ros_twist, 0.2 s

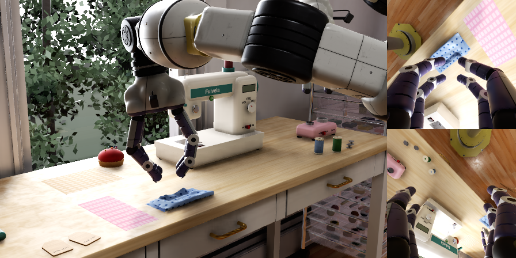R 571 0 1016, 0 0 -100, -48 88 0, 202, tips 29 -117 235, 29 116 235, -29 116 235, -29 -116 235. L 786 434 831, -19 -2 -98, 82 54 -17, 35, tips 30 30 234, 29 -30 234, -29 -30 234, -29 30 234. Camera 139 1418 1209, 49 -84 -23, -86 -50 0

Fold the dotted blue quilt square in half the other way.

right_twist: {linear: {x: 0.000, y: 0.000, z: 0.000}, angular: {x: 0.00, y: 0.00, z: 0.00}}
right_gripper: {position: 0.202}
right_thumb: {thumb_x: 0.000, thumb_y: 0.000, thumb_z: 0.000}
right_index: {index_x: 0.000, index_y: 0.000, index_z: 0.000}
right_middle: {middle_x: 0.000, middle_y: 0.000, middle_z: 0.000}
right_ring: {ring_x: 0.000, ring_y: 0.000, ring_z: 0.000}
left_twist: {linear: {x: 0.005, y: 0.000, z: 0.016}, angular: {x: 0.08, y: -0.16, z: 0.68}}
left_gripper: {position: 0.035}
left_thumb: {thumb_x: 0.000, thumb_y: 0.000, thumb_z: 0.000}
left_index: {index_x: 0.000, index_y: 0.000, index_z: 0.000}
left_middle: {middle_x: 0.000, middle_y: 0.000, middle_z: 0.000}
left_ring: {ring_x: 0.000, ring_y: 0.000, ring_z: 0.000}
